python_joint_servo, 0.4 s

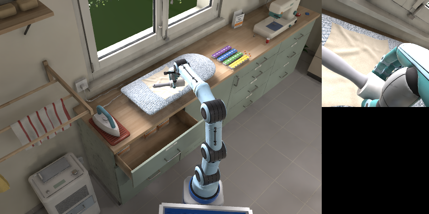R joints -22 -2 10 93 -6 45 9, 822 232 357, -3 -3 -100, 96 27 -4, 45, tips 18 22 148, 25 85 149, 4 84 149, -15 84 145, -33 105 130. Camera -707 245 1715, 69 3 -72, 6 -100 1
arm.servo_j([-0.384, -0.029, 0.173, 1.618, -0.111, 0.780, 0.159])
arm.gripper.move(0.045)
arm.move_thumb(0.018, 0.022, 0.148)
arm.move_index(0.025, 0.085, 0.149)
arm.move_middle(0.004, 0.084, 0.149)
arm.move_ring(-0.015, 0.084, 0.145)
arm.move_little(-0.033, 0.105, 0.130)

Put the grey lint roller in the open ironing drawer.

arm.servo_j([-0.356, -0.220, 0.187, 1.797, 0.161, 0.826, -0.307])
arm.gripper.move(0.030)
arm.move_thumb(0.018, 0.060, 0.137)
arm.move_index(0.024, 0.063, 0.143)
arm.move_middle(0.005, 0.073, 0.146)
arm.move_ring(-0.015, 0.078, 0.143)
arm.move_little(-0.033, 0.106, 0.130)
